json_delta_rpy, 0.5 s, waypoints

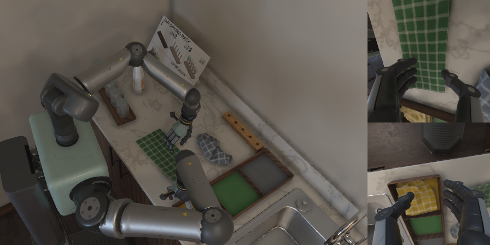R 393 -184 1033, 0 3 -100, -11 99 3, 61, tips 0 -40 145, 23 38 147, 0 39 147, -23 38 147. L 515 116 981, -27 -5 -96, 96 11 -28, 50, tips 0 35 145, 23 -33 147, 0 -33 147, -23 -33 146. Base. Camera 23 -749 2320, 33 55 -76, 90 -43 8

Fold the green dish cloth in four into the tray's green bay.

{"right": {"position": {"x": 1.5, "y": 8.8, "z": 1.0}, "rotation": {"roll": -0.5, "pitch": 0.1, "yaw": 0.0}, "grip": 0.49, "index": {"index_x": 0.0, "index_y": 0.4, "index_z": 0.0}, "middle": {"middle_x": 0.0, "middle_y": 0.4, "middle_z": 0.0}, "ring": {"ring_x": 0.0, "ring_y": 0.4, "ring_z": 0.0}}, "left": {"position": {"x": 1.4, "y": 8.6, "z": -1.8}, "rotation": {"roll": -0.5, "pitch": 0.0, "yaw": 0.1}, "grip": 0.39, "thumb": {"thumb_x": 0.0, "thumb_y": -0.4, "thumb_z": 0.0}, "index": {"index_x": 0.0, "index_y": -0.4, "index_z": 0.1}, "middle": {"middle_x": 0.0, "middle_y": -0.1, "middle_z": -0.2}, "ring": {"ring_x": 0.0, "ring_y": -0.6, "ring_z": 0.6}}, "base": {"forward": 0.2, "left": 1.8, "turn_left": 0.1}}
